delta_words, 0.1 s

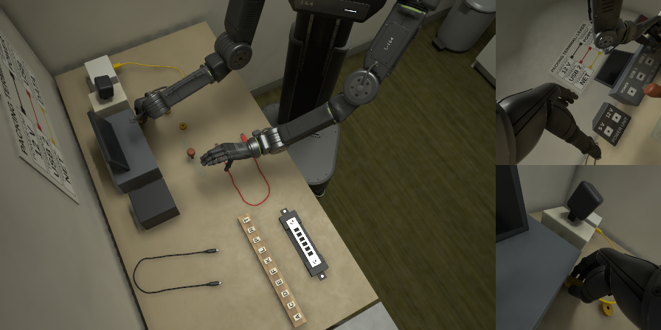R -367 1151 718, -18 98 -10, -50 0 87, 10, tips 12 27 104, 20 50 105, 4 51 104, -9 36 47, -18 35 43. L -93 1059 494, -67 62 -41, 69 73 -1, 81, tips 13 10 103, 18 -89 104, 3 -90 105, -11 -90 102, -24 -88 86. Base. Camera 1198, 1 91 42, 100 -1 0

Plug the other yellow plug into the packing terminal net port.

R left 4 near 2 tipaway 0 close 10t507520492i498489496m500492496r500500500l500500500 L right 0t500500500i500500500m500500500 B500500500
